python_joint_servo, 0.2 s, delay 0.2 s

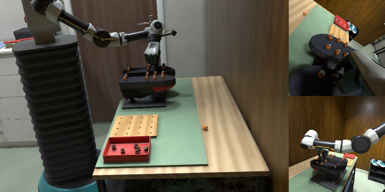R joints 45 -1 48 -33 -113 118, 523 -324 964, 0 0 -100, -58 -81 0, 4, tips 9 33 124, 18 60 126, 7 45 62, -10 43 56, -22 42 51. Torso joints 460. Base. Camera 72 -1786 1439, 23 90 -38, 96 -28 -9
arm.servo_j([0.792, -0.012, 0.832, -0.572, -1.975, 2.068])
arm.gripper.move(0.004)
arm.move_thumb(0.009, 0.033, 0.124)
arm.move_index(0.018, 0.060, 0.126)
arm.move_middle(0.007, 0.045, 0.062)
arm.move_ring(-0.010, 0.043, 0.056)
arm.move_little(-0.022, 0.042, 0.051)
torso.move(0.460)
base.move(0.000, 0.000, 0.000)

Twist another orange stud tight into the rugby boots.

arm.servo_j([0.798, -0.047, 0.921, -0.667, -1.941, 1.828])
arm.gripper.move(0.014)
arm.move_thumb(0.012, 0.026, 0.124)
arm.move_index(0.016, 0.067, 0.125)
arm.move_middle(0.007, 0.044, 0.068)
arm.move_ring(-0.010, 0.041, 0.060)
arm.move_little(-0.022, 0.041, 0.054)
